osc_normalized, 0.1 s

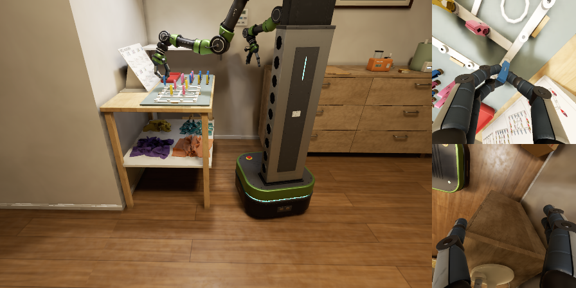R 618 0 867, 2 -6 -100, 94 35 0, 126, tips 0 -75 146, 12 74 147, -12 74 147. L 287 715 851, 1 -12 -99, -29 95 -12, 1, tips 0 10 145, 12 -12 146, -12 -4 145. Base. Camera -1268 636 1188, 87 -15 -48, -17 -99 0

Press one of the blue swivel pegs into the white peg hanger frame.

[0.000, 0.000, 0.000, 0.000, 0.000, 0.000, -1.00, 0.000, 0.000, 0.000, 0.000, 0.000, 0.000, 0.000, 0.000, 0.000, -0.004, 0.001, -0.026, 0.000, 0.000, 0.000, 1.00, 0.000, 0.000, 0.000, 0.000, 0.000, 0.000, 0.000, 0.000, 0.000, 0.000, 0.000, 0.000]
